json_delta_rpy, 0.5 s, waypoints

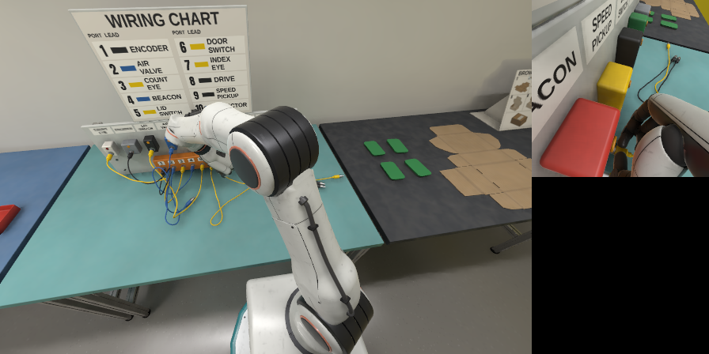R 635 260 888, 36 26 -90, -7 -95 -30, 0, tips 22 52 154, 26 80 157, 9 64 89, -14 61 80, -31 60 72. Base. Head -8 49. Camera 18 147 1495, 65 -9 -75, -14 -99 0

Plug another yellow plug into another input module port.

{"arm": {"position": {"x": -1.2, "y": -0.1, "z": 0.8}, "rotation": {"roll": 0.3, "pitch": 0.7, "yaw": 0.0}, "thumb": {"thumb_x": 6.6, "thumb_y": 16.1, "thumb_z": -8.1}, "index": {"index_x": 3.4, "index_y": -17.0, "index_z": -9.3}, "middle": {"middle_x": 0.0, "middle_y": -0.3, "middle_z": 0.4}, "ring": {"ring_x": -0.1, "ring_y": -0.2, "ring_z": 0.1}, "little": {"little_x": 1.0, "little_y": -0.7, "little_z": 0.2}}, "base": {"forward": -0.3, "left": 0.9, "turn_left": 0.0}, "head": {"pan": 0.1, "tilt": 0.0}}
